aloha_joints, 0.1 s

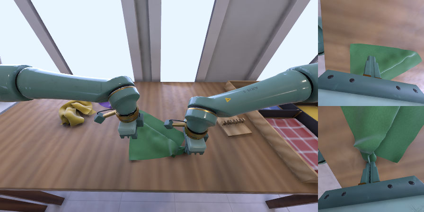R joints 126 30 -120 124 -108 76 -23, 431 -114 20, 0 0 -100, 100 0 0, 2. L joints 120 30 -105 116 -112 92 -32, 467 98 58, 2 0 -100, 100 2 2, 0. Torso joints 175. Base. Head 0 42. Camera 228 0 432, 74 0 -67, 0 -100 0
[2.088, 0.526, -1.838, 2.022, -1.959, 1.609, -0.565, 0.00, 2.200, 0.517, -2.089, 2.159, -1.881, 1.328, -0.395, 0.02, 0.175, 0.000, 0.000, 0.000, 0.000, 0.732]

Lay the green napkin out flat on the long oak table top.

[2.091, 0.540, -1.818, 2.158, -1.981, 1.622, -0.436, 0.00, 2.200, 0.516, -2.090, 2.160, -1.883, 1.328, -0.393, 0.00, 0.175, 0.000, 0.000, 0.000, 0.002, 0.733]
